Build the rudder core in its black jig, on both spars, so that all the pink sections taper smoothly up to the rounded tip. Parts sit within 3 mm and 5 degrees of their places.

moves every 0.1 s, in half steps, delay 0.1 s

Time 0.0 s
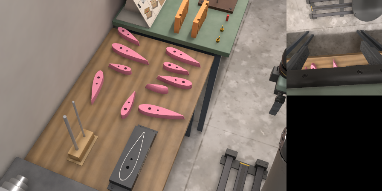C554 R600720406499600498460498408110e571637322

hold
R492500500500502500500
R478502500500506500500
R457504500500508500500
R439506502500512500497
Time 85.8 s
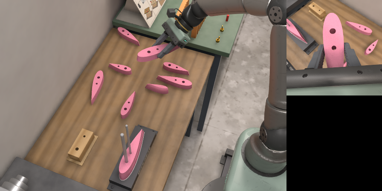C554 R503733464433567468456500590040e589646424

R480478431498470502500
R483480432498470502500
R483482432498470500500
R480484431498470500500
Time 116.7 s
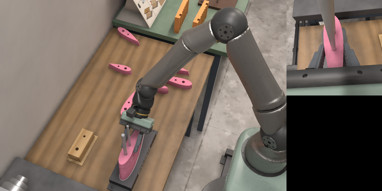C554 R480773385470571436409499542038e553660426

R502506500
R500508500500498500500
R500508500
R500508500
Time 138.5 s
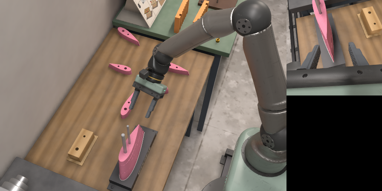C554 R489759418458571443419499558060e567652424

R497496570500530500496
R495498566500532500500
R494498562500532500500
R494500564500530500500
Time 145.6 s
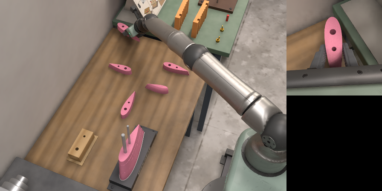C554 R469794563452571552572499569033e541725457

R502452487
R504450481500498500500
R507448464500496500500
R512448445500492500500
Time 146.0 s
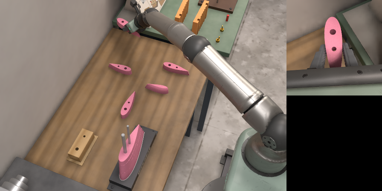C554 R470783558451570551571499570034e540709453

R511450433500488500500
R510452429498486498500
R514458424498486498500
R517460423498484500500
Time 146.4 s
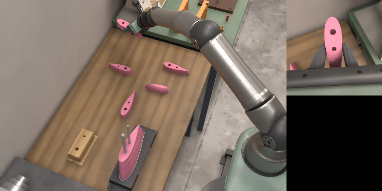C554 R472773544447570547565499576034e544691448

R515460424498482500500e537426472
R512460424500482500500
R509458423500480500500
R514458426498478498500
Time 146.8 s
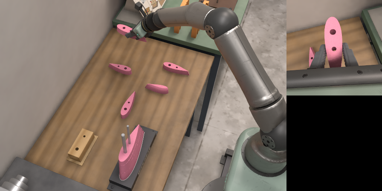C554 R475762524440570538553499585033e555670440

R512460426498474498500
R512460424500472500500
R514460428500472500500
R515462430498470500500
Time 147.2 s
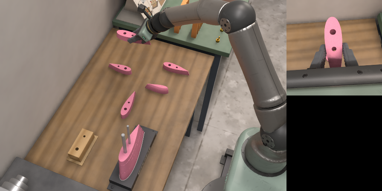C554 R478753506434570525534499594033e563659433

R514466434498468500500
R512466438498468500500
R510470439498470500500
R511472441500470500500
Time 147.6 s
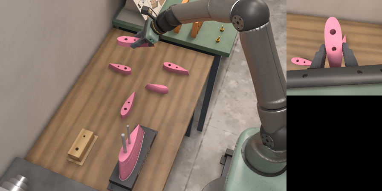C554 R481746491429570509511499599033e568653428

R511474441500468500500
R509474441498468500500
R509476441498470500500
R508478439498470500500
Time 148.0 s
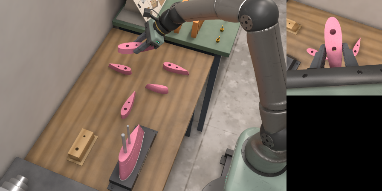C554 R483740477429570492488499599033e572650424

R508476437500470500500
R508478439500470500500
R508478437498468502500
R508480437498468500500
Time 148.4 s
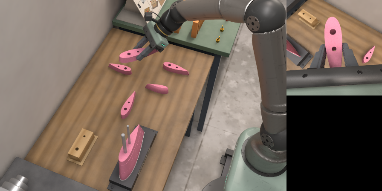C554 R485735463433570475465499594033e574647420

R510480435498470500500
R509480433500470500500
R510482437500470500500
R508482439498470500500
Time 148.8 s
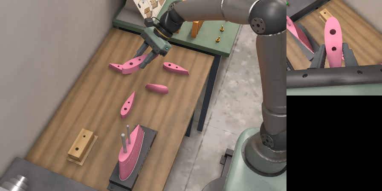C554 R488731448440569460444499583033e576645416

R508482439498470500500
R510482437500468500500
R510482435500468500500
R505484434498470500500
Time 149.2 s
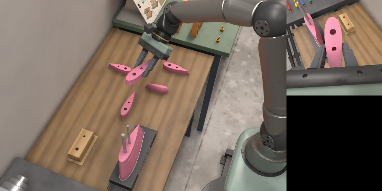C554 R490727433451569447426499567033e576643412

R500488429498472500500
R497490421498472500500
R493492424498478500500
R488498431498486500500
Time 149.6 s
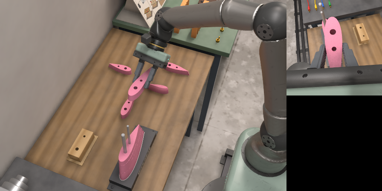C554 R490724417463568437414500551033e575642408

R483502436498490500500
R480502439498492502500
R480502441498494502500
R482502440500496500500
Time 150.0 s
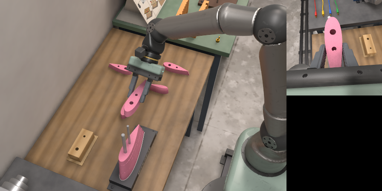C554 R486725403466567434411499545033e574642405

R481504443500496500500
R481504447
R486504458
R488506468
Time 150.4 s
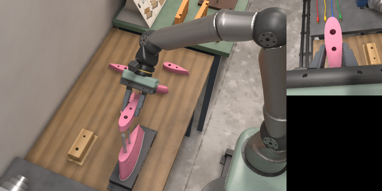C554 R483726392468567433410500543033e573642403

R491510475
R492514481
R495516485
R496514489500498500500
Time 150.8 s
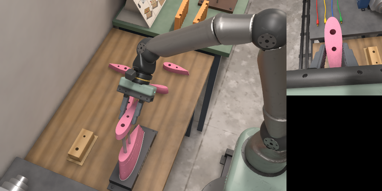C554 R480729387467567433410499544033e571642402

R499508494
hold
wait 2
R500502500
hold
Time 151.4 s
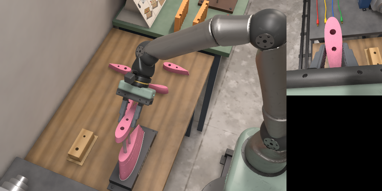C554 R480730386468567433410500543033e570642403

R500504498
R500506498
R500510500502500500500
R500512500504500499500
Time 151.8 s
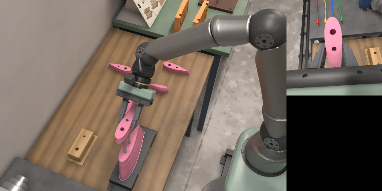C554 R480731385468567433410500543033e570643403

R500512500505500497500
R502512500505500497500
R500512500504500499500
R500510500502500500500
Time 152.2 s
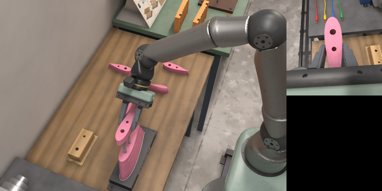C554 R480734385469570436410499543033e569643403

R500510500
R502510498
R500510498
R500510500
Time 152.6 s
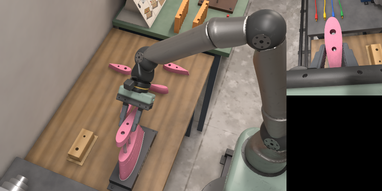C554 R480736385469571436410499543033e568643403

R500510500500498500500
R500508500
R500506500
R500504502
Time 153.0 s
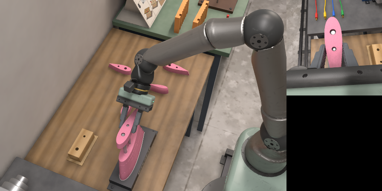C554 R480738385470571436409499542033e567644404

hold
hold
hold
R500508500
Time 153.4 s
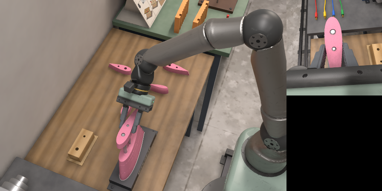C554 R480738385470571436409499542033e567644404

R500518500
R502526500
R502532500e489510518
R500540500
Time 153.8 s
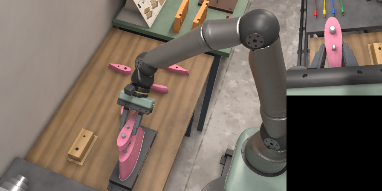C554 R481744385470571436409499542033e565645407

R500544502
R502544500
R500542500
R500538500
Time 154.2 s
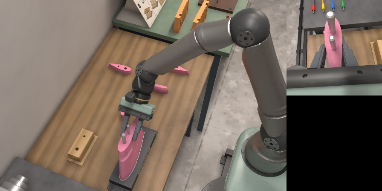C554 R481754386470570436409499542033e560649411

R498532500
R500522500
R500514500
R500508500
